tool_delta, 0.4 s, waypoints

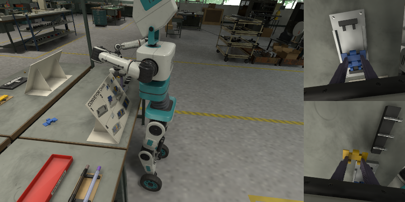R -301 652 1424, -3 94 -34, 100 0 -9, 42. L -251 674 1213, -1 100 -9, 100 0 -10, 42. Base. Camera 736, 3 55 84, 100 -5 0

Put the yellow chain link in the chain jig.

R500500500500500500488 L501498502500500500488 B500500500
